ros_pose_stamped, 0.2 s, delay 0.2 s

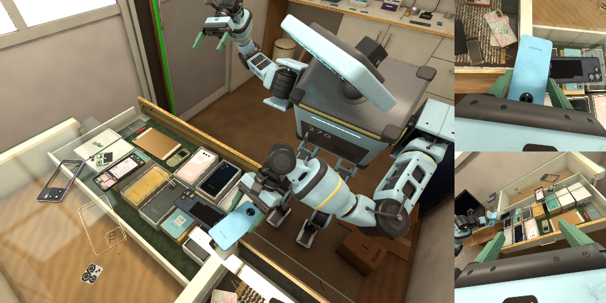R 235 -517 398, 86 13 -50, 1 -97 -24, 110. L 607 -78 166, 57 -12 -81, -20 -98 1, 71. Camera 903 74 793, -55 -40 -73, -61 79 3
right_pose: {position: {x: 0.2352, y: -0.5175, z: 0.3984}, orientation: {x: -0.863, y: 0.057, z: -0.490, w: 0.107}}
right_gripper: {position: 0.1100}
left_pose: {position: {x: 0.6074, y: -0.0783, z: 0.1656}, orientation: {x: 0.947, y: -0.093, z: 0.305, w: 0.033}}
left_gripper: {position: 0.0712}

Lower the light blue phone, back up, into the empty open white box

right_pose: {position: {x: 0.2351, y: -0.5174, z: 0.3986}, orientation: {x: -0.863, y: 0.057, z: -0.490, w: 0.107}}
left_pose: {position: {x: 0.5184, y: -0.1273, z: 0.1590}, orientation: {x: 0.954, y: -0.027, z: 0.299, w: 0.013}}
left_gripper: {position: 0.0610}
